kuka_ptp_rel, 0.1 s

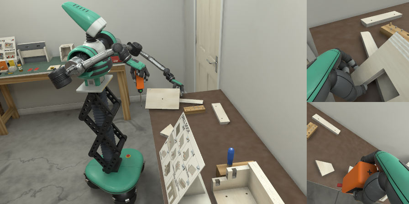R joints 54 95 -31 124 -92 75 -152, 401 -345 418, 0 -1 -100, 100 9 0, 34, tips 2 19 123, 23 66 125, 7 71 126, -10 43 55, -22 42 51. L joints 60 47 -95 65 140 -15 -20, 567 222 29, 0 -57 -82, -100 1 -1, 20, tips 16 -23 124, 15 -72 125, 7 -45 63, -10 -43 56, -22 -42 50. Torso joints 398. Base. Camera 714 -1606 971, -17 86 -48, 99 15 -8

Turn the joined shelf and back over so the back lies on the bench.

R: GRIP(19.6)
L: GRIP(6.8)
L: SET_thumb({thumb_x -5.0, thumb_y 21.0, thumb_z 7.0})
L: SET_index({index_x -3.0, index_y -21.0, index_z 7.0})
